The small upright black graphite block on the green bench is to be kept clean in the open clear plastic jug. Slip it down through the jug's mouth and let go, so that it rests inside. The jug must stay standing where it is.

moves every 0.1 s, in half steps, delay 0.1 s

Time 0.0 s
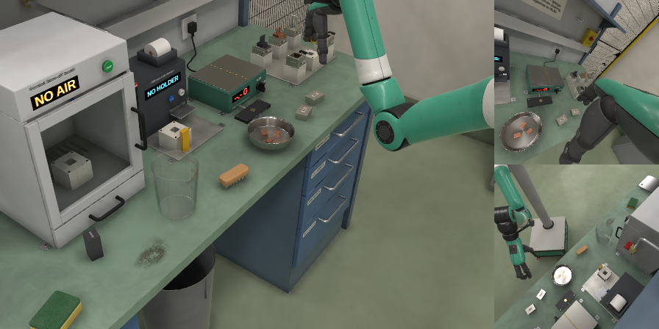C538 R558668593500600500484500599119t521487652i530630654m506630655

hold
Ri499500500m500498500
Ri497500500m500476498
Ri494500500m501446482
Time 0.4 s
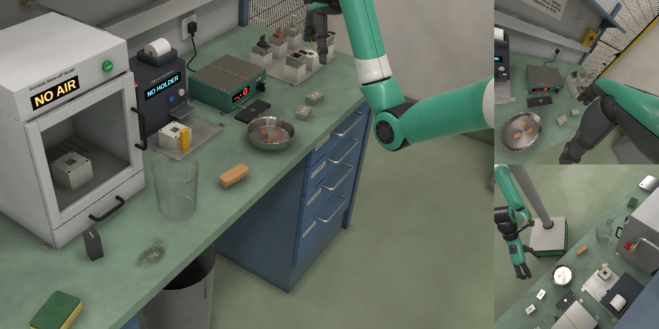C538 R558668593500600500484500599119t521486652i529630654m506623654

Ri493500499m502434454
Rm502453449
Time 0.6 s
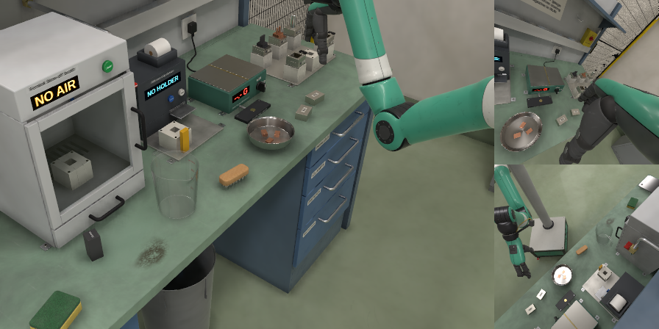C538 R558668593500600500484500599095t521486652i524628654m507574634

Rm502480464
hold
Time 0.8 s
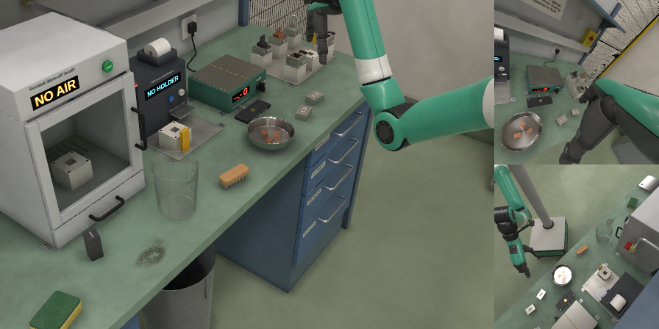C538 R558668593500600500484500599084t521486652i522626654m508555602

Rm500498492
Ri499499500m500500494
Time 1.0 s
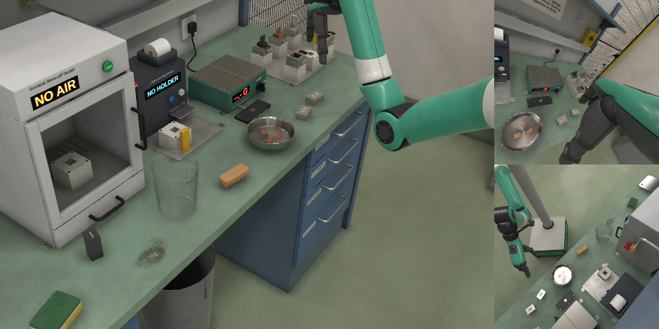C538 R558668593500600500484500599083t521486652i522625654m508554597

R495500493500498504500t500506501i499494500
R484502483498496512500t500511501i500489500
